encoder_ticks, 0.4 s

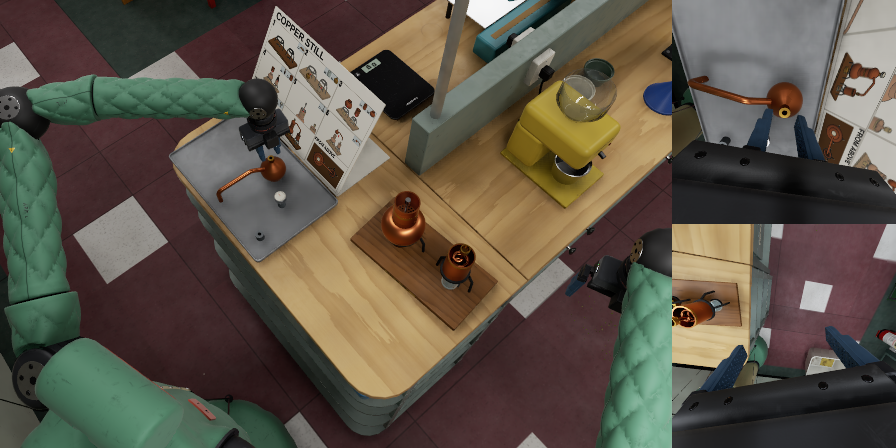R joints -10 119 26 88 119 -104 11, 639 -651 341, 0 0 -100, 0 -100 0, 110. L joints 120 39 -111 103 -68 84 -63, 757 148 113, 0 0 -100, 86 -52 0, 32. Torso joints 480. Camera 148 -387 1291, 39 22 -90, 47 -88 -1
1935,3405,2345,3048,3402,868,2171,110,3417,2494,787,3218,1279,3006,1332,32,480

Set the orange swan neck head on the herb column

1936,3404,2345,3049,3401,869,2171,110,3404,2494,775,3226,1264,2985,1337,32,480
